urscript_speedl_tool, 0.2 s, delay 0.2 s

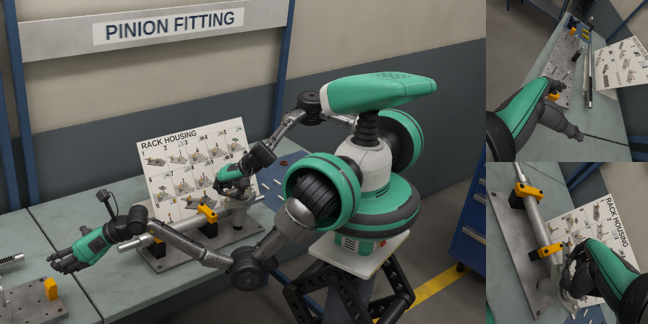R 27 937 1438, 8 97 23, -95 0 33, 2, tips 18 33 107, 18 57 109, 6 45 62, -10 43 56, -22 42 51. L -390 928 1143, -66 48 57, 49 -30 82, 96, tips 15 12 123, 21 -106 124, 4 -106 125, -13 -107 122, -28 -104 102. Base. Camera 1091, 4 49 87, 100 -8 0

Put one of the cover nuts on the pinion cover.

speedl(in_tool([0.000, 0.000, 0.000, 0.00, 0.00, 0.00]), a=5) # right
rq_move(255) # right
set_thumb([0.000, 0.000, 0.000]) # right
set_index([0.000, 0.000, 0.000]) # right
set_middle([0.000, 0.000, 0.000]) # right
set_ring([0.000, 0.000, 0.000]) # right
set_little([0.000, 0.000, 0.000]) # right
speedl(in_tool([0.000, 0.000, 0.000, 0.00, 0.00, 0.00]), a=5) # left
rq_move(0) # left
set_thumb([0.000, 0.000, 0.000]) # left
set_index([0.000, 0.000, 0.000]) # left
set_middle([0.000, 0.000, 0.000]) # left
set_ring([0.000, 0.000, 0.000]) # left
set_little([0.000, 0.000, 0.000]) # left
set_base([0.000, 0.000, 0.00])
